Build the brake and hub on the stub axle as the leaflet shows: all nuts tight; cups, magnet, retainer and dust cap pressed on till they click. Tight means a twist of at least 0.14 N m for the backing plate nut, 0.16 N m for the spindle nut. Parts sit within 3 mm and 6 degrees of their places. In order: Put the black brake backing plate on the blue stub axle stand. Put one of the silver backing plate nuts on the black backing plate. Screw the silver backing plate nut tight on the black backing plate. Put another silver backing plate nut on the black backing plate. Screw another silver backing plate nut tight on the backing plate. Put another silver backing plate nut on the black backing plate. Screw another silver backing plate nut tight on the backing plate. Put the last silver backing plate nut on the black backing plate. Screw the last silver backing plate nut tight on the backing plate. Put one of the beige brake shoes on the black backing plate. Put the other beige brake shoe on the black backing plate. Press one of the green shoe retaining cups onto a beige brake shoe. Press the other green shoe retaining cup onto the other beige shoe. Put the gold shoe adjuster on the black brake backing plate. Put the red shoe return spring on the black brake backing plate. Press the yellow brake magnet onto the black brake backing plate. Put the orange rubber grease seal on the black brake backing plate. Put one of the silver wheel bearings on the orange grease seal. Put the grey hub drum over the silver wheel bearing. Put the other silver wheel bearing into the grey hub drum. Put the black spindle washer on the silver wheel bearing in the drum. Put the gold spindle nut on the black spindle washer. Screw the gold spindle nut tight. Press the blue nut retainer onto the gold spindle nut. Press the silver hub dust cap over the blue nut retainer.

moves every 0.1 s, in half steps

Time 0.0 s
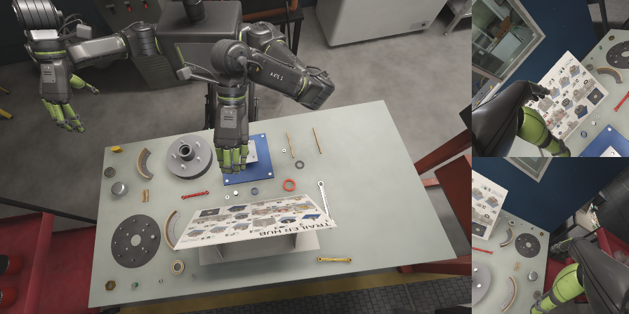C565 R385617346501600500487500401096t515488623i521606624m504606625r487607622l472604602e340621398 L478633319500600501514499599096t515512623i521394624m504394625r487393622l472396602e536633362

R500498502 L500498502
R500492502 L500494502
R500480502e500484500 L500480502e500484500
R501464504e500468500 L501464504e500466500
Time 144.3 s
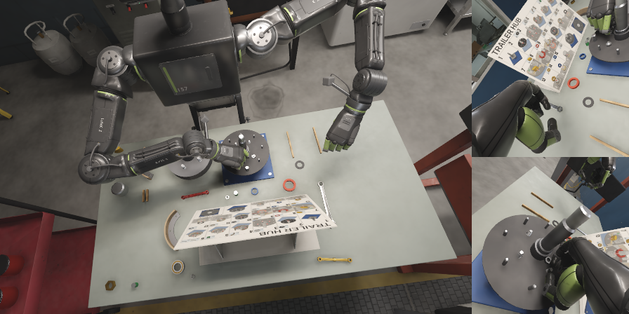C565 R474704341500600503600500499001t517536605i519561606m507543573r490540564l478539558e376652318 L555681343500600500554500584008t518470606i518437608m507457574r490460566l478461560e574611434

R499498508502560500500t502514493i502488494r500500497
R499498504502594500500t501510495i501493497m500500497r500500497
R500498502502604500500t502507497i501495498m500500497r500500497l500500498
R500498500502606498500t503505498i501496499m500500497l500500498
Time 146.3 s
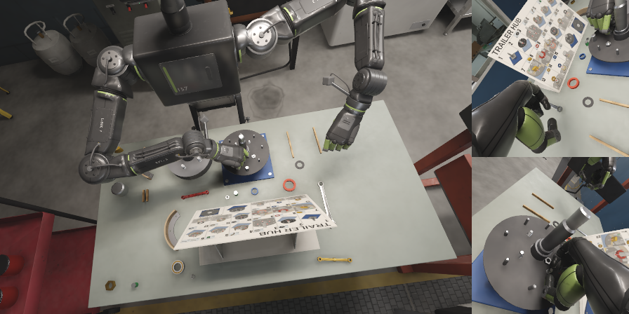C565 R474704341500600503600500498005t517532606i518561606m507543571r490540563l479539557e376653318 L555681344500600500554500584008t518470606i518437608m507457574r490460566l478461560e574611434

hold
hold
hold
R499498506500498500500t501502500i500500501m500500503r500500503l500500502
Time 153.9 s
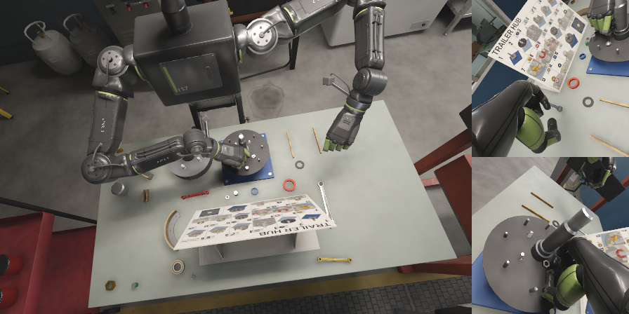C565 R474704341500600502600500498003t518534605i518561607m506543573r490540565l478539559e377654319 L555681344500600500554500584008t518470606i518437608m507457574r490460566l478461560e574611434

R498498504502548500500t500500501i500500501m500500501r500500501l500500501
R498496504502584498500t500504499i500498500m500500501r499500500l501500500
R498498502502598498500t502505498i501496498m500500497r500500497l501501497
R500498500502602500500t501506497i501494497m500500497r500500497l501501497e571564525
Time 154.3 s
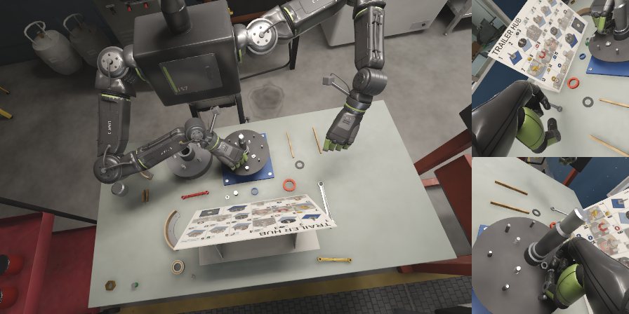C565 R474704342502600503587500450000t518538604i519557606m506543572r490540564l479539557e381666323 L555681344500600500554500584008t518470606i518437608m507457574r490460566l478461560e574611434

R500498500502606500500t501505498i501495498m500500497r500500497l501500498
R498498502500592500500t500503499i500498499l500500499
R498498502500552500500t501501500i500499500m500500501r500500501l500500501
R500498502498504502500t501499500i500502500
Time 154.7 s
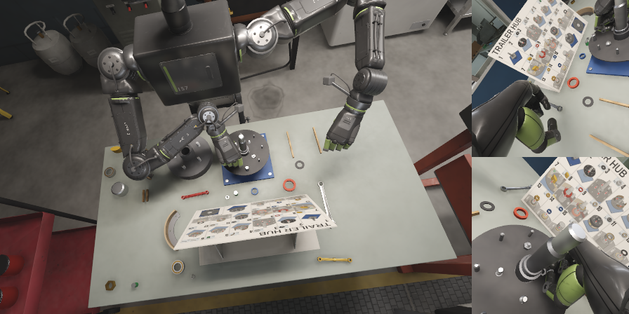C565 R474704342504600502543500410000t517538605i519557606m506543569r490540561l479540555e395676329 L556681344500600500554500584008t518470606i518437608m507457574r490460566l478461560e574611434

R498498500498452502500t501496500i500504500e463468477
R498500498498416500500t500496501i500504500
R496498499498402500500t500497500
R498498502498398500500t499498500i499502500m500500501r500500501l500500501e433428469
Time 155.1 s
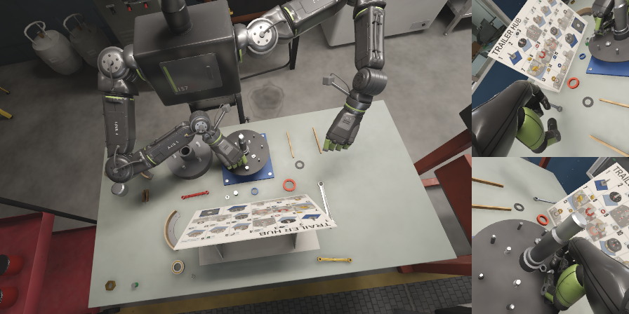C565 R474704341501600502581500442002t519535605i519561606m506543571r490540563l479540557e383667324 L555681344500600500554500584008t518470606i518437608m507457574r490460566l478461560e574611434

R498500502498398500500t499497501i499502501m500500502r500500502
R498498502500412498500t498497502m500500503r500500503l500499503
R498496500501448496500t500505499i500495499m500500501r500500501l500499501
R498496502500492498500t500500501i500500501m500500501r500500501l500500501
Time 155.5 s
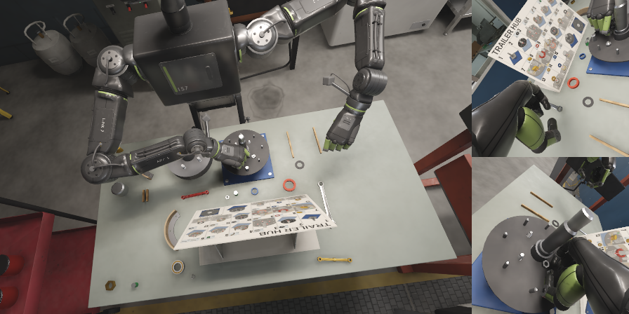C565 R474704341500600502600500498003t517534606i518562607m506543573r490540565l479539559e377654318 L555681344500600500554500584008t518470606i518437608m507457574r490460566l478461560e574611434

R498500504502542500500t501504499i501497499
R498498502502580498500t500498501i500500501m500500501l500500501
R498496502502598498500t501506497i501493497m500500499r500500499l500500499
R498496502502604500500t501512493i502488494m500500497r500500497l501500497e569568525
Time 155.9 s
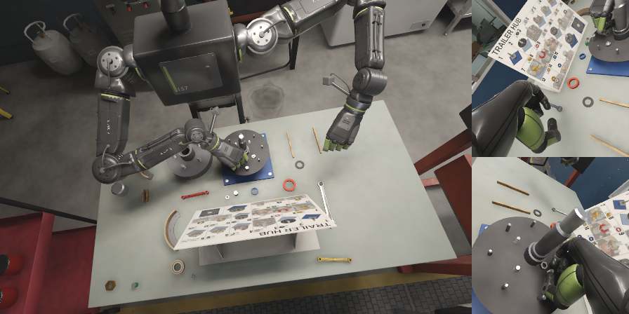C565 R474704341501600503587500451000t518537605i519559607m507543573r490540565l478539559e381664323 L555681344500600500554500584008t518470606i518437608m507457574r490460566l478461560e574611434

R500498502500604500500t502513493i502488493
R498498502500594500500t500491503i499508502m500500502r500500502l500500502
R498498502500556500500t501489504i499509503m500500502r500500502l500500502e558528520
R500498502498508502500t500488503i498511503m500500502
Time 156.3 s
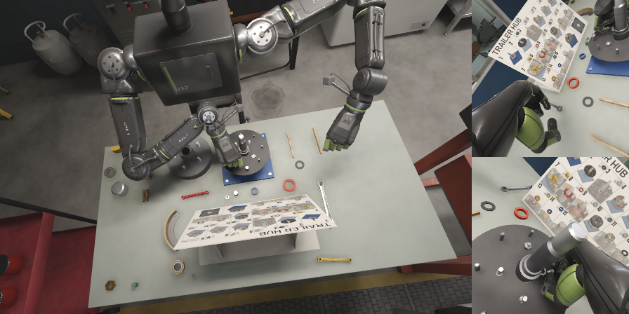C565 R474704342503600502543500410005t518532607i518562607m507543573r491540565l479539559e395675329 L555681344500600500554500584008t518470606i518437608m507457574r490460566l478461560e574611434

R498500500498458502500t500496500i499503501m500500501r500500501l500500501
R496500499498420500500t500502499i500499500
R496498499498402500500e419436467
R498496502498396500500
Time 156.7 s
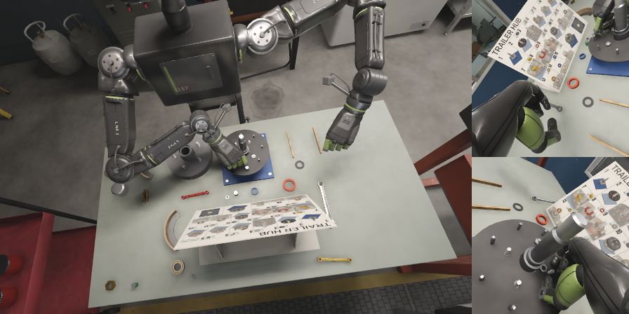C565 R474704342501600502581500441009t521530607i518565608m507543574r491540566l479539560e384666323 L555681344500600500554500584008t518470606i518437608m507457574r490460566l478461560e574611434

R498498498498398500500
R495502493498410498500t493498500
R493500495501446496500t494495501
R494496497502480496500t498498500
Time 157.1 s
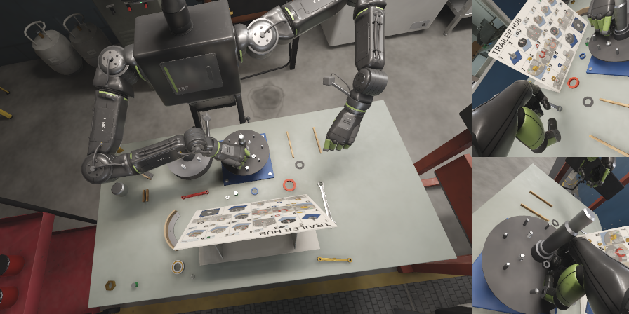C565 R474704341500600502600500496008t517530606i518564608m507543574r491540566l479539560e377654318 L555681343500600500554500584008t518470606i518437608m507457574r490460566l478461560e574611434

Rt501500500
hold
hold
Rt500501500i500498499
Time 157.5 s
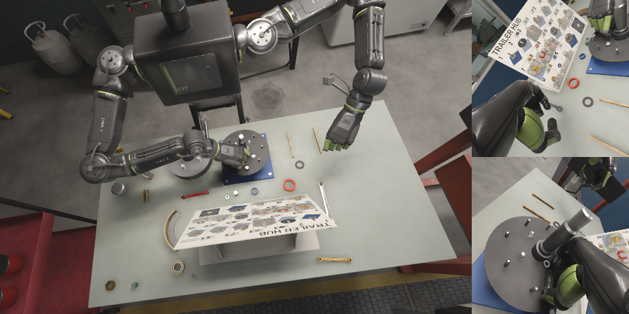C565 R474704342500600503600500498008t517530606i518564608m507543574r491540566l479539560e377653318 L555681344500600500554500584008t518470606i518437608m507457574r490460566l478461560e574611434

R498498500498498500500t500503499i500496498
R498500502498504500500t501511495i502489494m500500498r500501498l500500498
R498500502500540500500t501503499i501497499m500501500r499500500l501500500e506538515
R498498504502578500500t501510496i502491496m500500498r500500498l500500498
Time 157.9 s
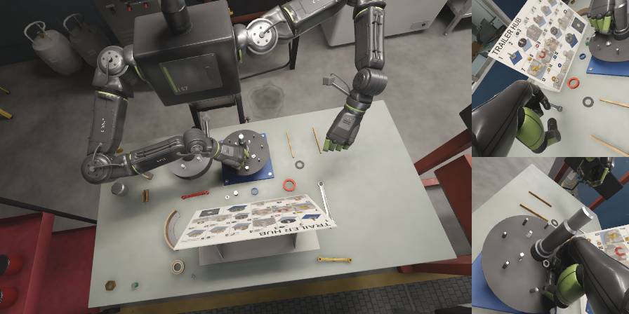C565 R474705341500600503599500487000t518537604i519557604m507543573r490540565l479539559e377656320 L555681344500600500554500584008t518470606i518437608m507457574r490460566l478461560e574611434

R498496502502598500500t502512494i502490495m500500497r500500497l501500497
R498496502502604498500t501511495
R500498502502606498500i501490495m500500497r500500497l501501498e587566531
R500498502502598500500t501507497i500493497
